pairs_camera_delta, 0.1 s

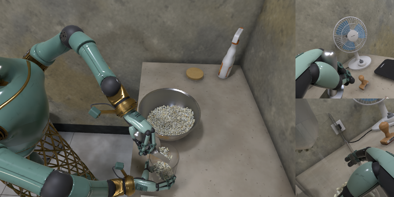R 52 258 724, 62 -42 66, 77 46 -43, 81, tips 13 -18 99, 18 89 103, 4 88 106. L -12 146 542, 7 97 24, -87 -6 50, 0, tips 12 -45 100, 17 -33 102, 4 -40 104. Camera 771, 0 -68 -73

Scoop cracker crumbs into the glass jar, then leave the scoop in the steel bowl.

R: position x=+0 y=+0 z=+0 rotation rx=+0.0 ry=-0.1 rz=+0.2 grip=-2 thumb thumb_x=-1 thumb_y=+6 thumb_z=+2 index index_x=-1 index_y=-13 index_z=+3 middle middle_x=+0 middle_y=-12 middle_z=+0 | L: position x=-8 y=-1 z=+0 rotation rx=+1.6 ry=+4.9 rz=+0.3 thumb thumb_x=+9 thumb_y=-23 thumb_z=-15 index index_x=-3 index_y=+18 index_z=-13 middle middle_x=+0 middle_y=+9 middle_z=-5
